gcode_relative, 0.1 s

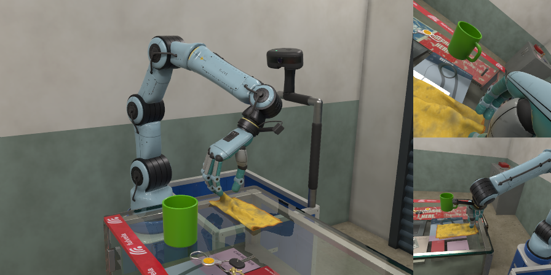R 228 520 948, 2 -1 -100, 100 -4 2, 32, tips 18 31 148, 25 81 149, 5 81 149, -15 81 145, -33 84 130. Camera 804 1464 1370, -46 -85 -25, -88 48 0

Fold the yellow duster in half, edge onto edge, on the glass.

G91 G1 X-0.8 Y-0.2 Z-5.2 A0.0 B0.0 C0.0 S26.7
